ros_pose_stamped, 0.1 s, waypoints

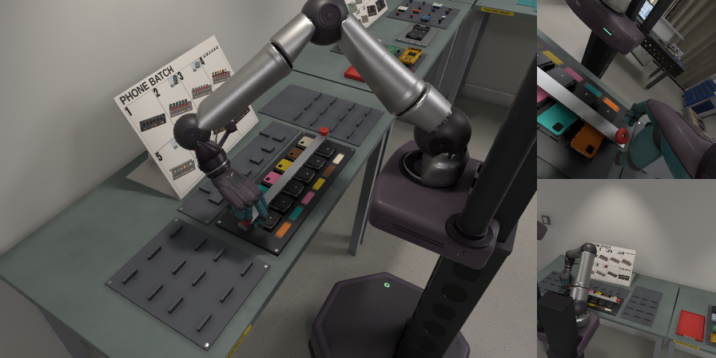R 384 296 47, 0 1 -100, -100 -6 0, 51, tips 15 14 124, 24 79 125, 6 80 125, -10 40 66, -21 39 59. Camera 5 819 737, 39 -64 -67, -85 -52 0
pose: {position: {x: 0.3839, y: 0.2959, z: 0.0469}, orientation: {x: -0.727, y: 0.687, z: 0.005, w: 0.002}}
gripper: {position: 0.0506}
thumb: {thumb_x: 0.0148, thumb_y: 0.0137, thumb_z: 0.1244}
index: {index_x: 0.0236, index_y: 0.0787, index_z: 0.1254}
middle: {middle_x: 0.0063, middle_y: 0.0797, middle_z: 0.1254}
ring: {ring_x: -0.0095, ring_y: 0.0402, ring_z: 0.0658}
little: {little_x: -0.0209, little_y: 0.0395, little_z: 0.0595}

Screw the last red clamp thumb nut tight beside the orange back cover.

pose: {position: {x: 0.3837, y: 0.2959, z: 0.0454}, orientation: {x: -0.842, y: 0.539, z: 0.003, w: 0.000}}
gripper: {position: 0.0413}
thumb: {thumb_x: 0.0148, thumb_y: 0.0187, thumb_z: 0.1244}
index: {index_x: 0.0236, index_y: 0.0737, index_z: 0.1254}
middle: {middle_x: 0.0063, middle_y: 0.0747, middle_z: 0.1254}
ring: {ring_x: -0.0096, ring_y: 0.0400, ring_z: 0.0650}
little: {little_x: -0.0216, little_y: 0.0395, little_z: 0.0590}
